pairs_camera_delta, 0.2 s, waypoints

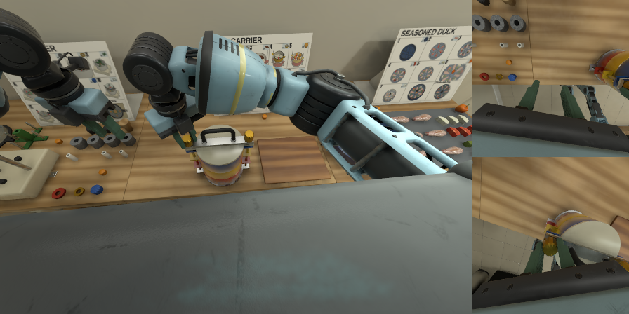R -135 -46 438, 0 50 87, 78 -55 31, 26. L -327 -62 409, 0 50 87, 99 12 -7, 43. Base. Head -6 60. Camera 557, 0 -50 -87

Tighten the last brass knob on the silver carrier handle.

R: position x=+0 y=+0 z=+2 rotation rx=+0.0 ry=+7.8 rz=+13.6 grip=-26 | L: position x=+0 y=+0 z=+1 | base forward=+0 left=+0 turn_left=+0.0 | head pan=+0.1 tilt=-0.1
